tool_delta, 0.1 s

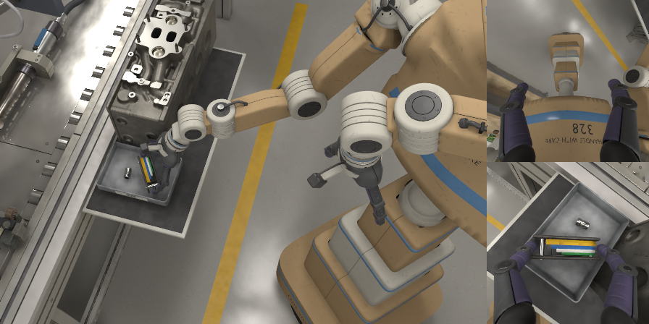R -224 1201 602, -53 84 -12, -34 -8 94, 99, tips 0 -59 146, 0 56 147. L 209 787 372, 16 98 9, -50 0 86, 126, tips 0 75 146, 0 -74 147. Camera 2117, 2 88 47, 100 -2 0

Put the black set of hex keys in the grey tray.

R490502514500500500485t500530499i500455494 L500500500
